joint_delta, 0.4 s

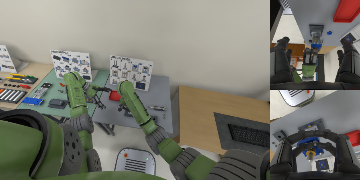R joints -42 11 26 78 115 153 88, 418 112 151, 0 0 -100, 35 94 0, 0, tips 18 -5 129, 18 4 129, -18 12 131, -18 -11 131. L joints 34 -12 77 34 142 165 -96, 449 281 201, 0 -65 -76, 100 0 0, 126, tips 18 74 147, 18 -74 147, -18 -74 147, -18 74 147. Torso joints 818. Base. Camera 106 12 835, 58 8 -81, 14 -99 0

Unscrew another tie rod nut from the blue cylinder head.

R500492513494500500447500t500500498i500496495m500489493r500509493 L501499501500500500499500 B500500500
